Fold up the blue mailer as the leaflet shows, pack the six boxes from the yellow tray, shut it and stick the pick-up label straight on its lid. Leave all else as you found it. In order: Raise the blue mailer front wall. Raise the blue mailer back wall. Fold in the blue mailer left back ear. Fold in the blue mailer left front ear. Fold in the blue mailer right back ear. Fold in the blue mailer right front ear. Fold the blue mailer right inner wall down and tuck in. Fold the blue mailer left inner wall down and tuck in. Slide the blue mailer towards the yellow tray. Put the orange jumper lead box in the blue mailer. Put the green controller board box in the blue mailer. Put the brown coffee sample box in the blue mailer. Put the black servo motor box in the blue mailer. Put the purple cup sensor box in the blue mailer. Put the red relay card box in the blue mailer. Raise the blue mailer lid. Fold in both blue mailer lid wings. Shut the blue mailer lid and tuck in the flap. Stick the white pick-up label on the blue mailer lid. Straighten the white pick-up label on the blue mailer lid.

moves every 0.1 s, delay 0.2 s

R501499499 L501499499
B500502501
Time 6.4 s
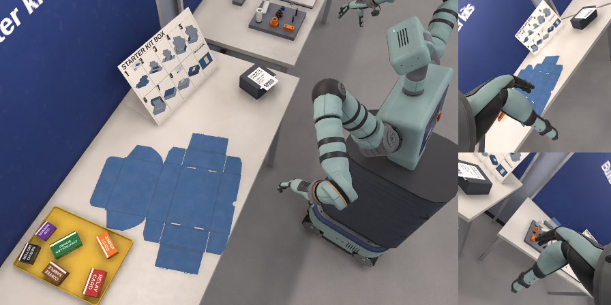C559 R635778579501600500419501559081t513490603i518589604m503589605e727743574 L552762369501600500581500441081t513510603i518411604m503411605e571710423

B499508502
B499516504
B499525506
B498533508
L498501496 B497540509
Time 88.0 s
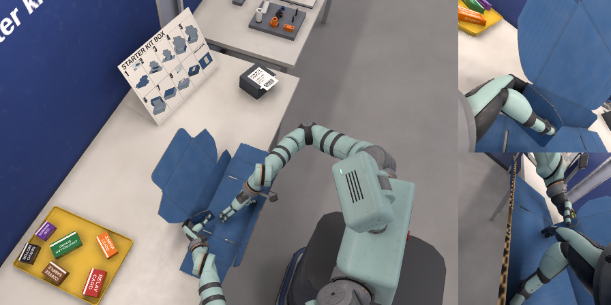C559 R511834387498600501414499449081t514469589i518610590m503611591e578804454 L473822380536517592591469471045t512506604i518447605m504449605e505791267

hold
Li500507497m500502499
Lt500496500i500505498
Rm499493504 Lm500501500
hold
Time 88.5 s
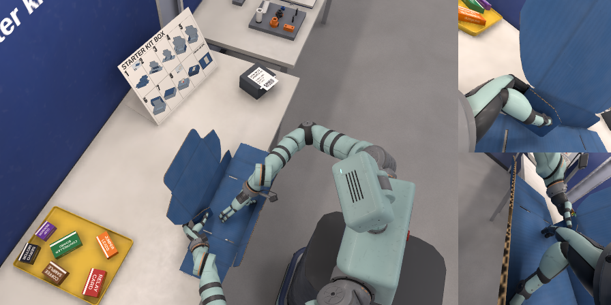C559 R511834387498600501414499449081t514469589i518610590m503611591e578804454 L473821380536517592591469471025t513492606i517456603m504451603e505791267

Lt499499500i500503499
Lt499497500i500504499m500501500
Lt500487499i499509497m500504499
Lt500483498i499510495m500505498
Rm498493504 Lt501478495i499514494m500510498
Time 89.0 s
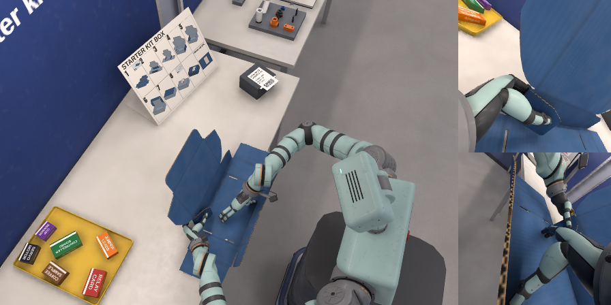C559 R511834387498600501414499449081t514469589i518610590m504611591e578804454 L473822380536517592591469471023t512491606i518457603m504452603e505791267

Lt502479492i498517493m501516497
Lt502482493
Lt502480492i498515492
Lt503480493i498510494m501508496
Lt502484495i499503498m501506497
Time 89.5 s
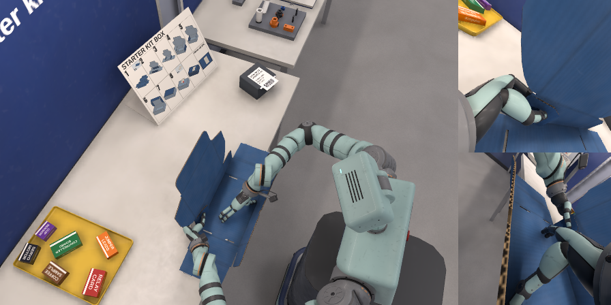C559 R511834387498600501414499449081t514469588i518610590m504611590e578804454 L473822380536517592591469471005t511482604i517466602m504463604e505791267

Lt502489498i500501500m500504499
L501499500t501495499m500502499
L500500499t500501500i501501499m501500499
L498500498t500501500i500501500m501500499
Rt503504504 L496500497t500502500i500499500m501499499
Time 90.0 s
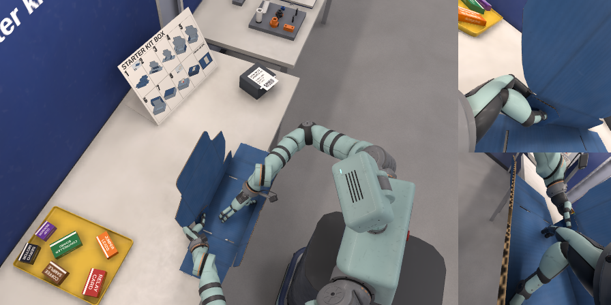C559 R511834387498600501414499449081t514469588i518610590m503611590e578804454 L473822380536517592591470471006t511482604i517465603m502462605e505791267

L495500496t500502500i500498501m500498500
L495500497t500504500i500496500m500495500
L495500497t501507500i501481501m500485501
Rt502504504 L495499497t502512500i500470500m500477501
L497499498t503517499i500468500m500475501
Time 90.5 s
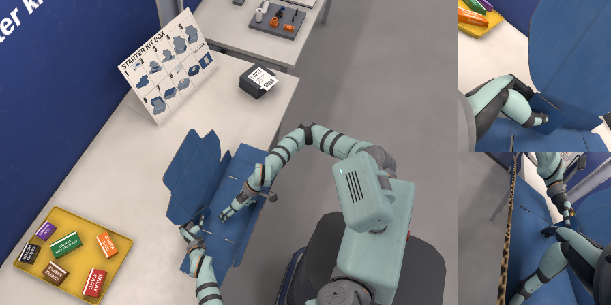C559 R511834387498600501414499449081t514469589i518610590m503611590e578804454 L470822378536517592591469470015t511488604i517462603m503459604e503785268

L499500499t503520498i500475500m500477500
L500499494t504522495i500482501m500481500
Rt501504503m498494505 L501497486t501512498i500483501m500480500
L498496478t499502500i500489501m500483500
L493497473t498495502i500492499
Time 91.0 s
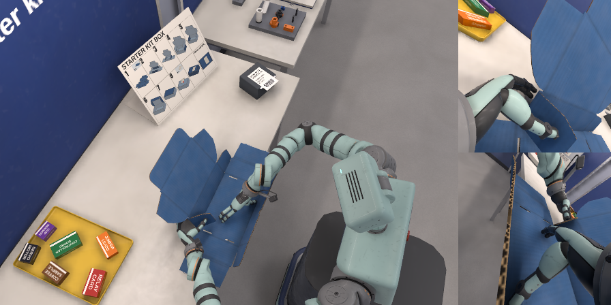C559 R511834387498600501414499449081t514469589i518610590m504611590e578804454 L469822375536517592591469471077t515514602i518422605m503425605e502780268

L489498471501502504500t498495502
Rt501504503m498493504 L486500470501503509500i500498499
L492500470501503510500
L503498471502503510500
L515497475502502509500
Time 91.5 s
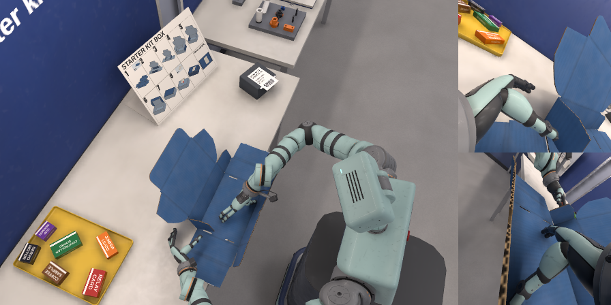C559 R511834387498600501414499449081t514469589i518610590m503611591e578804454 L464821361536519591592476468081t513511603i518413605m503411605e504771263

L525497479502501508500
L529496480502501507500
L530496480502501506500
L531497480502501506500e517495479
Rm499494504 L531497480502501506500
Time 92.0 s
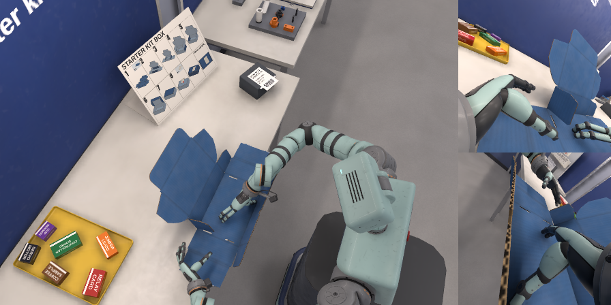C559 R511834387498600501414499449081t514469589i518610590m503611591e578804454 L474820346535522591594494465081t513511603i518414605m503411605e512771248

Rt502504504 L531498481502501506500
L532499482502501506500
L533502484502502505500
L533504486502502504500
L533506487502501504500
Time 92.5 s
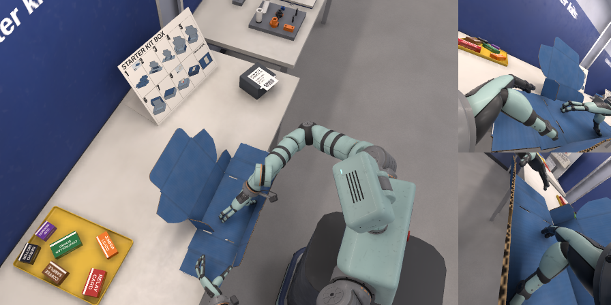C559 R511834387498600501414499449081t514469589i518610590m503611591e578804454 L491820335533523592593506465081t513511603i518415605m503411605e522768237

L533507488502501505500
L533508488502502505500
L533508487502502505500
L533508487502502505500
L533507489502502504500
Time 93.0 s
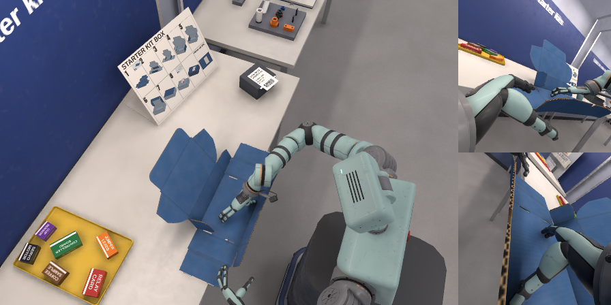C559 R511834387498600501414499449081t514469589i518610590m503611591e578804454 L507823327532523592592515464081t513511603i518415605m503411605e529766232

Rt501504503 L527505500502501503500
Rm499494503 L519502513501501502500
L512500517
L507499515e492507505
L503499509
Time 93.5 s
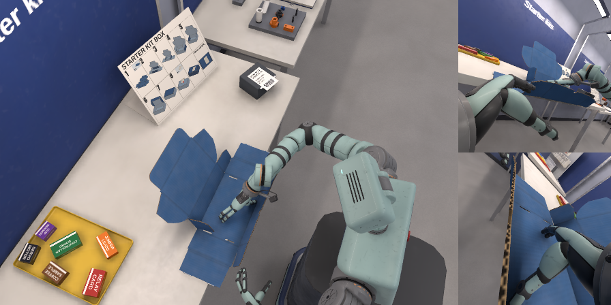C559 R511834387498600501414499449081t514469589i518610590m503611591e578804454 L523827326532522592590523463081t513511603i518415605m503411605e531770230

hold
Rm499494504
hold
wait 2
Rm499494505 L497498504
Rt502505503 L494496506500500501500
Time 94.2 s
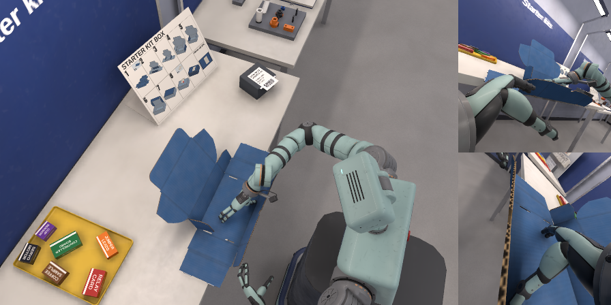C559 R511834387498600501414499449081t514469589i518610590m503611590e578804454 L524827329533522592590523463081t513511603i518415605m503411605e529772231

L491495507
L487494508501501501500
Rt502504503 L485493508501502502500
Rt503503503 L485493509500502503500
L487493511501502503500m501499500
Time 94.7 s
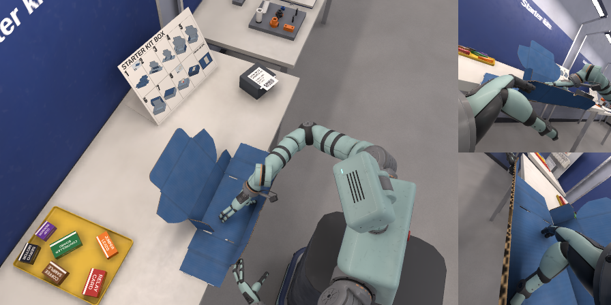C559 R511834387498600501414499449081t514469589i518610590m503611591e578804454 L519824333533522592589525462081t513511603i518415605m503411605e527772232

L488493514501503502500
L490494516501503502500
L492495517501503503500
Rm499493504 L495495518501503503500i500496499
L498496519501502503500
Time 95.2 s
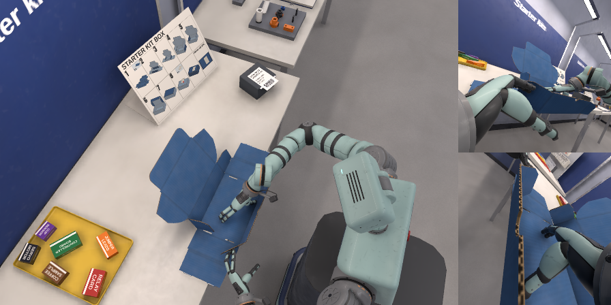C559 R511834387498600501414499449081t514469589i518610590m503611591e578804454 L513822340537522590585530457081t513511603i518415605m503411606e523774236

L502497519501502502500
L506498519500502501500m500498499
L509499517
L512499515500500501500
L513500513m500501500
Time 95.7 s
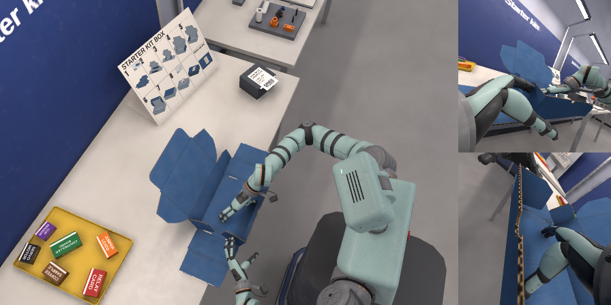C559 R511834387498600501414499449081t514469588i518610590m503611591e578804454 L514820350540522589582534454081t513511603i518411604m504410605e519779241

L513501510
L510501506
L507501504
L504501502
hold
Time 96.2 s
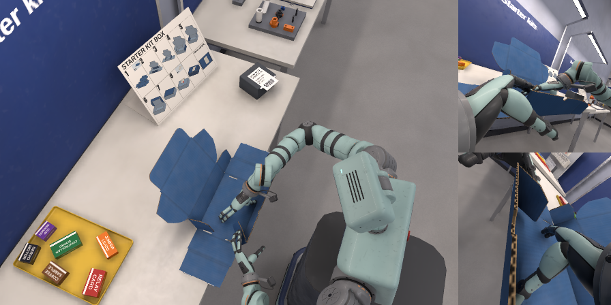C559 R511834387498600501414499449081t515469588i518610590m503611591e578804454 L520821355540522589582534455081t513511603i518411604m504410605e517785243

Rm499494504
hold
Lt500497501m500504500
L500499502t500495501m500506500
L499499503m500506500
L498499504t500495500m500500501
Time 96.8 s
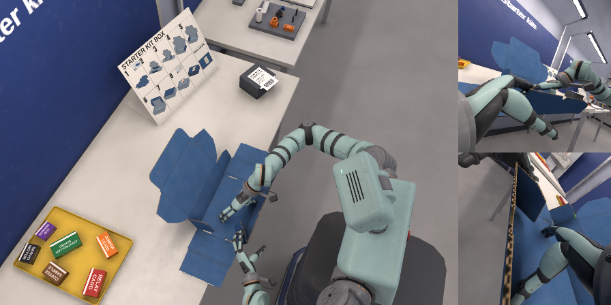C559 R511834387498600501414499449081t514469588i518610590m503611591e578804454 L520822355540522589582534455081t513509604i518410604m504412605e517786244

L498499506t500494500
L498499506t500494500
L497499506t500494500
L497499506t500494500
L497499506t500494500m500499500
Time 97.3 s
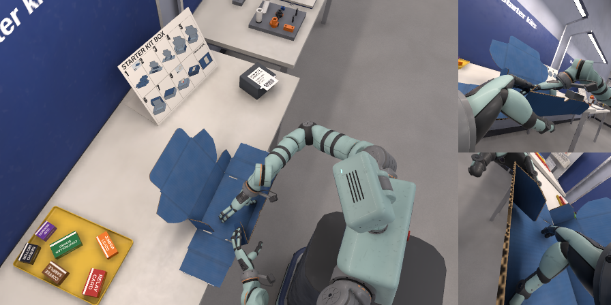C559 R511834387498600501414499449081t515469588i518610590m503611591e578804454 L519822358540522589582534454076t513500604i518411604m504412606e516787245

L498500506t500493500
L498500505t500492500
L498499504t500491500
L499499503t500490500
Lt500491500
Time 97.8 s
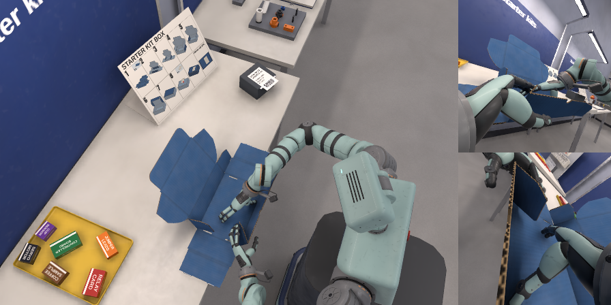C559 R511834387498600501414499449081t515469588i518610590m503611591e578804454 L517822360540522589582534454067t513491604i518411604m504411606e515788247

Lt500492500
Lt499493500
Lt499495500
Lt500496500
Lt500497500
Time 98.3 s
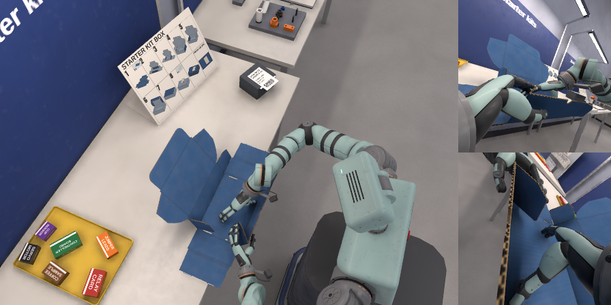C559 R511834387498600501414499449081t515469588i518610590m503611591e578804454 L517822361540522589582534454055t513479604i518411604m504411605e515788248

hold
Rt502504504 Lt500498500
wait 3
Lt500500499i500503501m500501500
Lt500497498i500505501m500502500
hold
Rm499494503 Lt500498499i500503501m500502500
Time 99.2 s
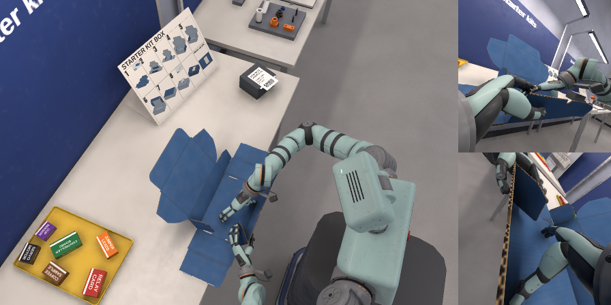C559 R511834387498600501414499449081t514469589i518610590m503611591e578804454 L517822361540522589582534454050t513474604i518412605m504412605e515788248

Rt501504503 Lt500498500
Lt501497500
Lt501496499i500501500m500501500
Lt501495499i500503501m500502501
Lt500494498i500504501m500503500
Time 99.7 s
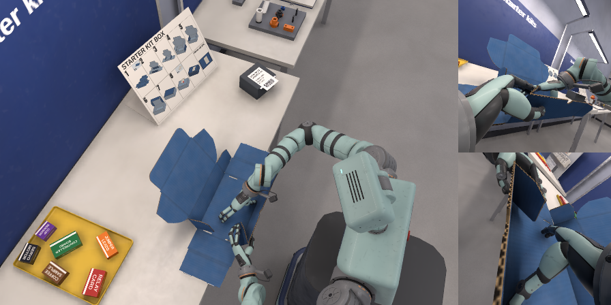C559 R511834387498600501414499449081t514469589i518610590m503611590e578804454 L517822361540522589582534454044t513472603i518416606m504414605e515788248

Rm499493505 Lt500494498i500505501m500503500
Lt500494498i500505501
Lt501493498i500505501m500502500
Lt501493498i500504501m500502500
Lt501493498i500504501m500503501
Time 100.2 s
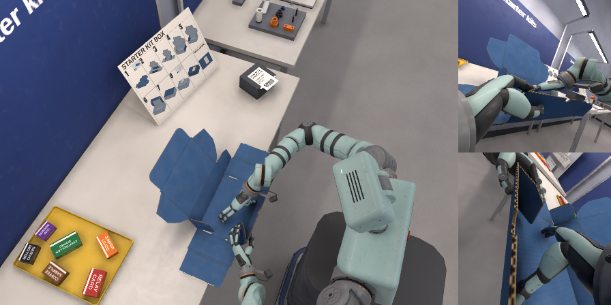C559 R511834387498600501414499449081t514469589i518610590m503611590e578804454 L517822361540522589582534454036t513468602i518421607m504417606e515788248

Lt500493497i500505500m500503500
Lt500493497i500505500
Lt500492497i500505500m500503500
Lt501492497i500505500m500503500
Lt501491497i500506500m500504500
